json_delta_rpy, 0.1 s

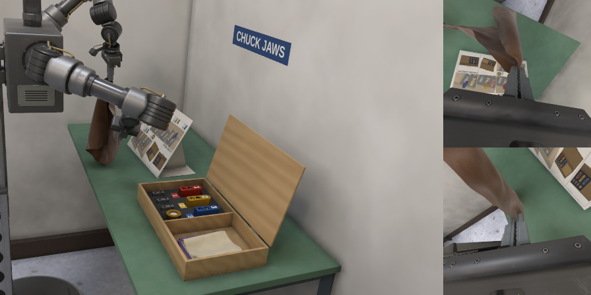R 375 -22 213, -1 73 -69, 95 -22 -24, 2. L 365 167 413, 5 25 -97, -13 96 24, 2. Base. Camera -55 -1774 880, 43 83 -35, 90 -42 12

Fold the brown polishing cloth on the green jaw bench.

{"right": {"position": {"x": -4.5, "y": -6.0, "z": 5.1}, "rotation": {"roll": -1.2, "pitch": 1.0, "yaw": 1.2}, "grip": 0.00}, "left": {"position": {"x": -2.3, "y": -0.2, "z": -2.4}, "rotation": {"roll": 0.6, "pitch": 0.9, "yaw": -0.6}, "grip": 0.00}}
